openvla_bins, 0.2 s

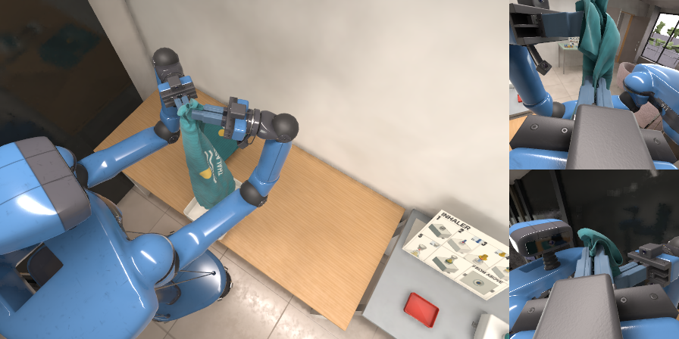R -141 -141 733, -97 -16 -17, 7 -91 42, 8. L -180 -140 812, 39 84 -39, -92 35 -16, 7. Base. Camera 2388, 0 -42 -91

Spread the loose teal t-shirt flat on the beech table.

128 122 114 128 128 128 17 128 122 114 128 128 128 15 128 128 128
